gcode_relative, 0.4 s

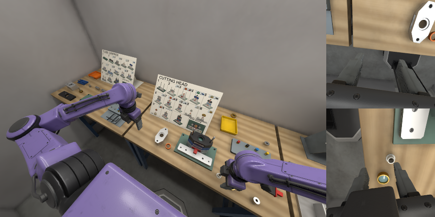R 345 -156 63, 0 0 -100, 98 18 0, 52. L 336 335 170, 0 0 -100, -6 -100 0, 66. Base. Camera 121 39 651, 59 33 -73, 49 -87 0

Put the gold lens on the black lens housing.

T1 G91 G1 X2.4 Y-19.0 Z-7.7 A0.0 B0.0 C5.4 S51.9
